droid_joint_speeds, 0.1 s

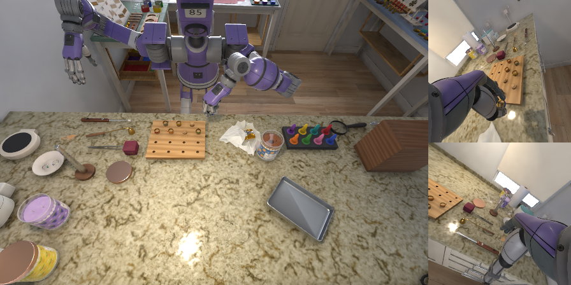R joints 110 119 -36 121 109 -86 18, 297 -437 207, 0 0 -100, 99 -12 0, 96, tips 15 -12 123, 21 106 124, 4 106 125, -13 107 122. L joints 111 46 -53 129 87 -83 22, 419 59 98, 1 0 -100, -54 84 -1, 14, tips 15 -32 124, 24 -60 125, 7 -62 125, -10 -42 56. Torso joints 330. Base. Camera 1003 16 694, -57 6 -82, 5 100 4

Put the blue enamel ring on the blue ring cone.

[0.00, 0.00, 0.01, 0.00, 0.00, 0.00, 0.00, 0.00, 0.000, 0.000, 0.000, 0.000, 0.000, 0.000, 0.000, 0.000, 0.000, 0.000, 0.000, 0.000, -0.16, 0.89, 0.40, 0.08, 0.28, -0.01, -0.10, 1.00, 0.000, 0.000, 0.000, 0.000, 0.000, 0.000, 0.000, 0.000, 0.000, 0.000, 0.000, 0.000, 0.000, 0.000, 0.000, 0.00]
